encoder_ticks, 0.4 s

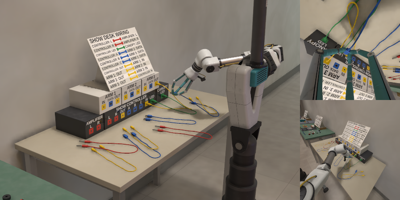R joints 58 81 -69 125 55 -53 -48, 599 -367 114, 58 13 -81, -21 98 1, 7, tips 0 -21 198, 1 2 198, -6 2 200. Torso joints 353. Base. Camera -625 1613 940, 54 -76 -35, -81 -58 1
2705,2973,1261,3475,2672,1450,1497,7,0,-21,198,1,2,198,-6,2,200,353,0,0,2048

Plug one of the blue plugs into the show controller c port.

2692,2787,1231,3431,2500,1334,1674,25,0,-3,193,-24,-14,185,23,-13,185,353,0,0,2048
